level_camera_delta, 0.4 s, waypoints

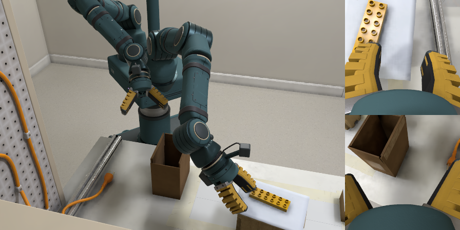R -93 596 886, 18 57 -80, -98 0 -21, 87. L 162 633 567, 64 69 -33, -45 0 -89, 51. Camera 787, -1 57 82, 100 1 0

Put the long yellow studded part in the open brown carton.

R501500501500500500500 L534496543501509500499
